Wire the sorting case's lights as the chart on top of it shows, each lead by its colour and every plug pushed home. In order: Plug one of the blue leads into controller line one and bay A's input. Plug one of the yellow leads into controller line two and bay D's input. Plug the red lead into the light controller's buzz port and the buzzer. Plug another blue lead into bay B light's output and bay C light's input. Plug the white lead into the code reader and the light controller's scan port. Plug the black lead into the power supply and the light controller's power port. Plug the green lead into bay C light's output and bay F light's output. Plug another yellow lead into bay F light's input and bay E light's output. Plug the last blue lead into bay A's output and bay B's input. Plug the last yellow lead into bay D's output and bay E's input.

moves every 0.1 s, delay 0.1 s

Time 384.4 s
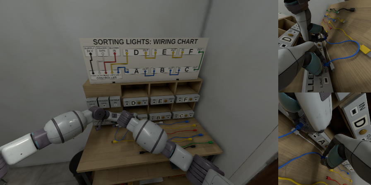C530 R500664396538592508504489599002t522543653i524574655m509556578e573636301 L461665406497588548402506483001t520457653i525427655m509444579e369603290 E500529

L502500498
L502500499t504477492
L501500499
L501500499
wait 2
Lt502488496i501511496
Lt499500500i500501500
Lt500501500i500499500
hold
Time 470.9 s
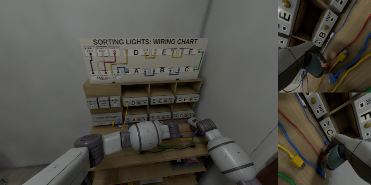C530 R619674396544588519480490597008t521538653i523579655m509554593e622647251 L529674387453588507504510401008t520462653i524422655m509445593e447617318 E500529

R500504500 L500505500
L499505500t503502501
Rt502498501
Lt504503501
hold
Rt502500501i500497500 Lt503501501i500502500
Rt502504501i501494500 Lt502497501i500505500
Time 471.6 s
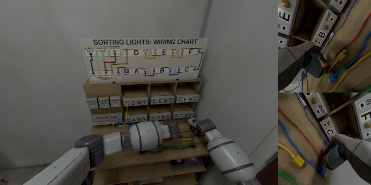C530 R619674396545588518480490597007t520539653i523579655m509554593e622647251 L530674387453588507504510401007t519461653i524422655m509445593e448618318 E500529

Rt502504500i501494500 Li500505500
Rt502506500i501493500 Lt502496500i501506500
Rt502506500i501494500 Lt503495500i501506500
Rt501503500 Lt503494500i501506500
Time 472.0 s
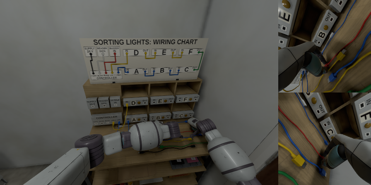C530 R619674396545588518480490597001t520542653i524573656m509554593e622647251 L530674386453588507504510401002t519459653i524427655m509445593e448618318 E500529

Rt502504498i500495498m500500499 Lt502497499i500502499
Rt503508497i501493497m500500496 L498505502t503492498i501507498m500501498
Rt503510497i501492497 Lt503488497i501511497m500501496
Rm500500496
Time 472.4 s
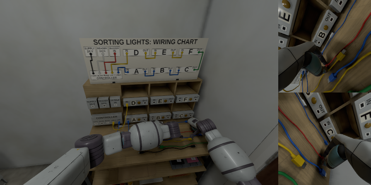C530 R619674396545588518480490597000t519542653i524570655m509554591e622647251 L530674386453588507504510401000t519458653i524430655m509445593e448618318 E500529

Rm500500496 Li502510497m500500496
Rm500500496 Lm500500496
Rm500500496 Lt504488497m500500496
Lm500500496
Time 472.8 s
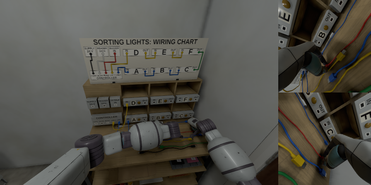C530 R619674396545588518480490597000t519543653i524570655m509554585e622647251 L530674386453588507504510401000t518458654i525432655m509446586e448618318 E500529

Rm500500496
Lm500500496
R500502502m500500496 L498504501
R500501502 L498503501m500500497
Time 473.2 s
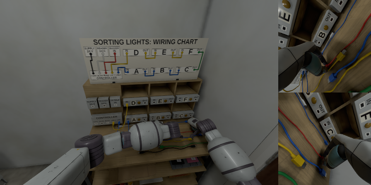C530 R619674396545588519480490597000t519543653i524570655m509555581e622647251 L530674386453588507504510401000t518458654i525432655m509446582e448618318 E500529

R500500501m500501498 L498501502m500499498
R500498501 L499499502
R500496501t503507498i501494498m500501500 L499497501
R500495500t502505499i501496499m500500502 L499496500
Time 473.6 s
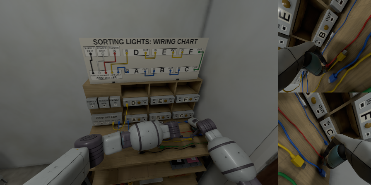C530 R619674396544588518480490597000t520543653i524570655m509555579e622647251 L529673386453588507504510401000t519457654i525432655m509445579e447617317 E500529

R500496499m500499504 L500496499
R500496500m500499504 L500497499
R499496500t501505499m500500503 L500497500
R499496500 L500497501
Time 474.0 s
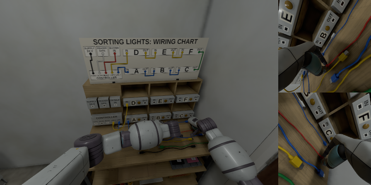C530 R619671396544588519480490597000t521543653i525571655m509555583e622646251 L529672386453588507504511401000t519457654i525432655m509445579e447617318 E500529

R500498500 L500497501
R500498500
Rm500500501 L500499500
hold
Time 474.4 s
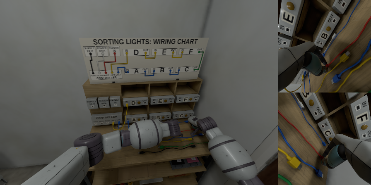C530 R618670396544588519480490597000t521543653i525571655m509555584e623646251 L529670387453588507504511401000t519457654i525432655m509445579e447616318 E500529

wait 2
R499500499 L500500499
R498499498 L499499499
R497498498 L497498498500501500500
R495497497 L495497496500502500500
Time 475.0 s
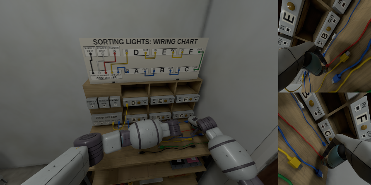C530 R618670395544588519480490597000t521543653i525571655m509555584e623646251 L529670386453588507504511401000t519457654i525432655m509445579e446616318 E500529

R492494496 L493495495500502500500
R490492494 L491493495500502500500
R488490493 L490490494500503500500
R486489492 L490489492499504500500e482494502
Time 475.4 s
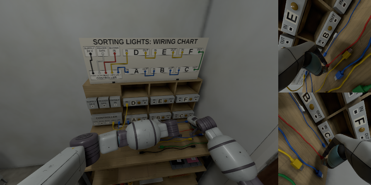C530 R614667393544588519480489597000t521543653i525571655m509555584e622647250 L526667384453588509501511401000t519457654i525432655m509445579e440616318 E500529

R484488490 L488488491499505500500
R482486489 L486487490500505500500
R479485489 L483486489500505501500
R476483489 L482484489500506501500
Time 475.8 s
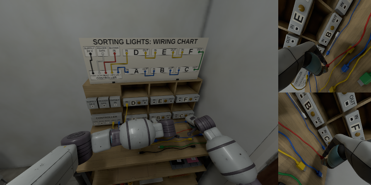C530 R607661389544588519480489597000t521543653i525571655m509555584e621648250 L521662380454588513493511401000t519457654i525432655m509445579e430613318 E500529

R474486489 L480486489499507500500
R473490489 L478491489499508500500e466492496
R470494491t501506498i501494498 L475495489499509500500
R469495492t500505499i500496499 L473497488499509500500
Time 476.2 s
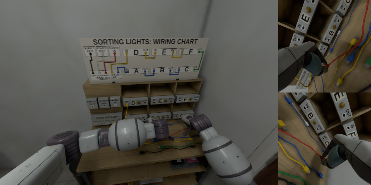C530 R596656385544588519480489597000t521543653i525571655m509555584e617650251 L512656376455588518482511402000t519457654i525432655m509445579e416610316 E500529

R467497492t501505499 L472497488500510500500
R468499492 L471497488500510500500e458490487
R468499491 L472497489499510500500
R469500491 L473497490499510500500
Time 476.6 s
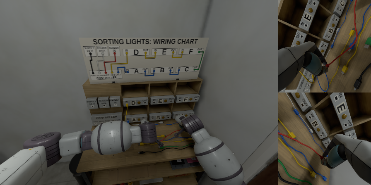C530 R584654382544588519480489597000t520543653i524571656m509555584e612653252 L502655372458587524469511405000t519457654i525432655m509445579e403608312 E500529

R469500491 L473499489499510500500
R468499492 L472500487499510499500e459487479
R468499491 L471500487500510499500
R468498490 L471498488500510500500
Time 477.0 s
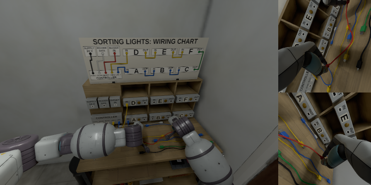C530 R569654378544588519480489597000t520543653i524571656m509555584e603657254 L489654366462588530454511412000t519457654i525432655m509445579e381602302 E500529

R469499490 L472499488499510500500
R470498491 L472497489499510500500
R469499491 L473498489500510499500e464481473
R469499491 L473498489500510499500
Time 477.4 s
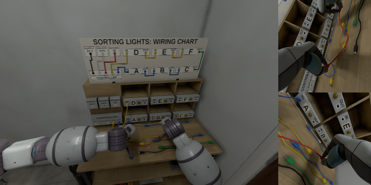C530 R556654374544588519480489597000t520543653i524571656m509555584e595660255 L477653362467587536441510420000t519457654i525432655m509445579e366595291 E500529

R468499491 L472499489499510500500
R469498491 L471499490499510500500
R468498493501502500500 L472499493499511500500
R469497495502504500500 L474499497499511500500
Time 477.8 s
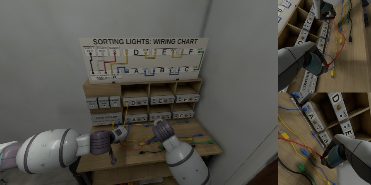C530 R543653370544588519480489597000t520543653i524571656m509555584e586662257 L466653357473587540430510430000t519457654i525432655m509445579e353587279 E500529

R471497497504508500500 L477500504499512500500
R474497498505511500500 L479501510499513501500
R475497499506512500500i501495498 L480501513499513501500e488478489
R475496500507512499500t501506498i501494498 L480501514498513501500
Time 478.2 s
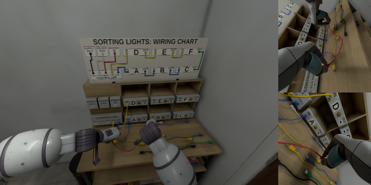C530 R531651369546587518492483598000t520543653i524571655m509555584e573664259 L456653359479587544418508444000t519457654i525432655m509445579e346579271 E500529

R474497501507512499500t501507498i501493498m500500499 L480500514498513502500
R475497501507512500500t501508498m500500497 L480499513499513502500
R475497500507512500500i501492498m500500496 L480500513499513501500
R475497499506512499500t501509497i501491497 L481500513498513501500m500499499
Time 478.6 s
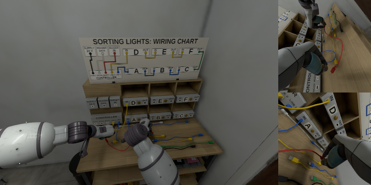C530 R521650369549585519510473596000t520543653i524570655m509555582e559665261 L448652365485587546408505460000t521452652i526436654m509445579e343571268 E500529

R475497500506512499500m500501498e471496508 L481500514498513501500
R475497500507512500500m500501498 L480501514499513502500
R475496500507512500500e480492515 L481501515499512502500
R475497501506511500500e487488522 L484502515499511501500
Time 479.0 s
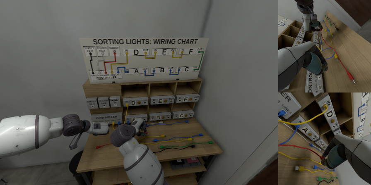C530 R510648369553583517527464589000t519543653i524569655m509556579e548663265 L440653371492588547402502478000t521451652i526436654m509444579e343563270 E500529

R477497505504507499500e493486527 L491504520499508501500
R479499508501504500500e496485526 L499508524499505501500e511501520
R482501509e499486526 L503511526
R483499510e499485524 L503509528
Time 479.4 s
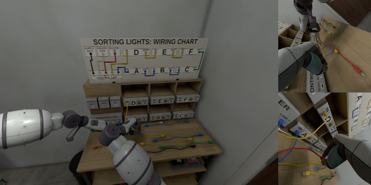C530 R501647371555582517535459584000t519543653i524569655m509556579e546656277 L438655380496588547401501489000t521451652i526436654m509444579e347563277 E500529

R484500508 L503511525
R485498507e496489516 L503509524
R485500503t502508498i501494498e500488518 L501510520
R486500503i501495498e500489516 L500510518
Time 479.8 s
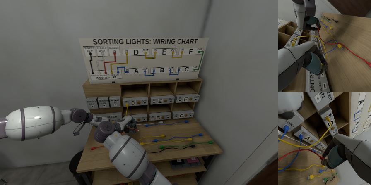C530 R494647374555582516535460585000t519543653i524570655m509556579e545651284 L439660391496589546401501489000t521451652i526436654m509444579e352567285 E500529

R486500501t502507499i501495499m500499501 L500507517
R487500499t502506499i501496499m500499502 L499507514
R489501498t501504499m500499503 L499506510
R491500499m500499503 L499503508
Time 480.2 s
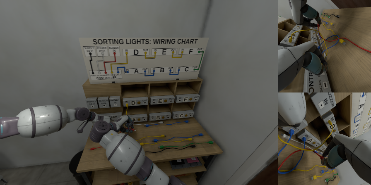C530 R488648374555582516535460585000t520543653i525571655m509555580e541650286 L439663397495589546401501489000t521451652i526436654m509444579e355570288 E500529

R495500500m500500503 L499502505
R497500500t501505499i500496499 L500502503
hold
hold
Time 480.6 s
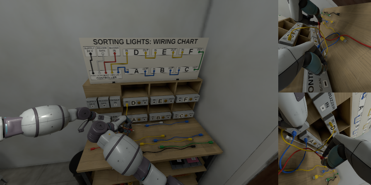C530 R486648374555582516535460585000t520543653i525570655m509555583e540649286 L438664399495588547401501488000t521451652i526436654m509444579e356571289 E500529

hold
Rt501502499i500497499m500500501
Rt501499501i500501501m500499509
Rt500502501i500498501
